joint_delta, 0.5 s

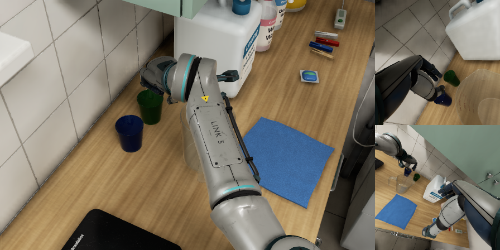R joints 170 34 51 86 -22 -95 60, 480 -138 431, 0 0 -100, 99 12 0, 93, tips 15 -10 122, 21 103 119, 4 105 123, -13 105 119, -28 101 98. L joints 107 30 80 63 -75 -54 33, 753 103 181, 21 -10 -97, -92 32 -23, 19, tips 15 -31 122, 23 -65 123, 6 -65 123, -9 -31 78, -18 -32 69. Torso joints 780. Camera 285 568 812, 44 -50 -74, -73 -68 3

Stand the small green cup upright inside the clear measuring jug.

R501501500502500501501500 L352355596225560603185501t500501500i500500500m500500500l500500501
